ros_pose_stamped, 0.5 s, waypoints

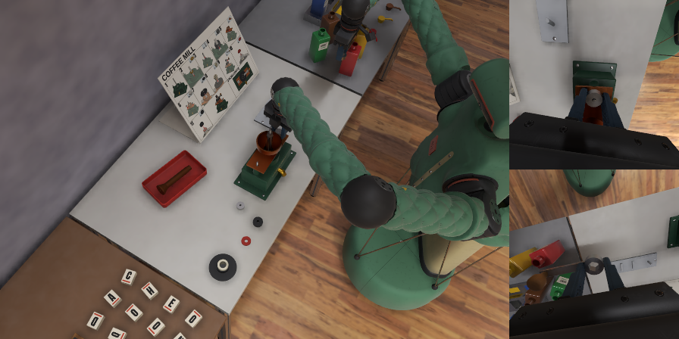R 509 -303 242, 0 0 -100, 38 93 0, 33. L 687 2 139, 0 0 -100, -85 52 0, 27. Camera 691 897 1384, 4 -51 -86, -99 -15 4
right_pose: {position: {x: 0.5088, y: -0.3031, z: 0.2415}, orientation: {x: -0.191, y: -0.982, z: -0.001, w: 0.000}}
right_gripper: {position: 0.0335}
left_pose: {position: {x: 0.6866, y: 0.0018, z: 0.1389}, orientation: {x: -0.489, y: 0.872, z: 0.001, w: 0.002}}
left_gripper: {position: 0.0268}

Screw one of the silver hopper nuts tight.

right_pose: {position: {x: 0.5087, y: -0.3035, z: 0.2419}, orientation: {x: -0.191, y: -0.982, z: 0.000, w: 0.000}}
right_gripper: {position: 0.0004}
left_pose: {position: {x: 0.6876, y: 0.0021, z: 0.1384}, orientation: {x: -0.363, y: 0.932, z: 0.001, w: 0.000}}
left_gripper: {position: 0.0001}
